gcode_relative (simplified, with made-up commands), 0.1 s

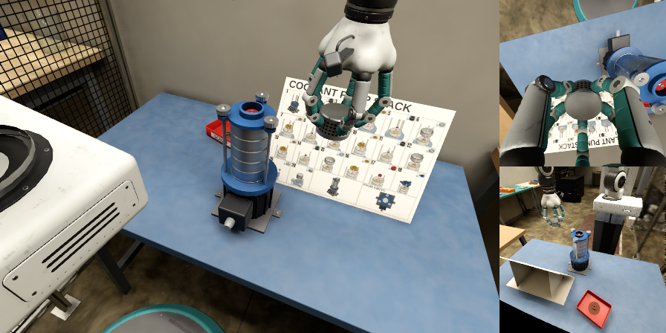R 450 -254 346, 0 0 -100, 86 51 0, 53, tips 0 -32 147, 32 -10 146, 21 29 146, -21 28 146, -32 -10 147. Base. Camera 34 -304 584, 66 33 -68, 48 -88 3

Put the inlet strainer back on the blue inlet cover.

G91 G1 X0.8 Y21.5 Z7.4 A0.0 B0.0 C0.0 S38.1
